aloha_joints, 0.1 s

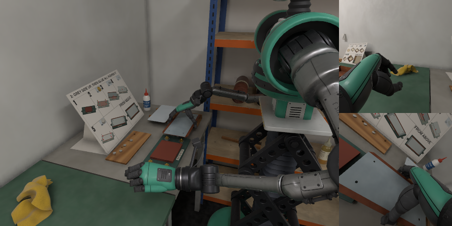R joints -10 13 -17 119 -8 -69 26, 403 -154 42, 2 -1 -100, 100 -5 2, 96, tips 16 -22 117, 23 116 117, 4 114 126, -15 115 119, -29 113 96. L joints -37 63 -7 116 -70 -43 162, 427 358 132, 79 -24 -57, -59 -56 -59, 14, tips 15 -27 124, 15 -67 126, 7 -44 74, -10 -40 66, -21 -39 60. Torso joints 347. Base. Camera 178 829 579, 26 -87 -43, -96 -28 -1
[-0.643, 1.106, -0.118, 2.033, -1.216, -0.753, 2.827, 0.14, 0.015, -0.027, 0.124, 0.015, -0.067, 0.126, 0.007, -0.044, 0.074, -0.010, -0.040, 0.066, -0.021, -0.039, 0.060, -0.166, 0.231, -0.303, 2.082, -0.134, -1.212, 0.453, 1.00, 0.016, -0.022, 0.117, 0.023, 0.116, 0.117, 0.004, 0.114, 0.126, -0.015, 0.115, 0.119, -0.029, 0.113, 0.096, 0.347, 0.000, 0.000, 0.000]

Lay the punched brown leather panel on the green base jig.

[-0.643, 1.106, -0.118, 2.031, -1.218, -0.752, 2.829, 0.14, 0.015, -0.027, 0.124, 0.015, -0.067, 0.126, 0.006, -0.044, 0.075, -0.010, -0.040, 0.065, -0.021, -0.039, 0.060, -0.064, 0.213, -0.468, 2.014, -0.226, -1.264, 0.578, 1.00, 0.015, -0.021, 0.118, 0.023, 0.114, 0.119, 0.004, 0.110, 0.126, -0.015, 0.114, 0.120, -0.029, 0.113, 0.096, 0.347, 0.000, 0.000, 0.000]
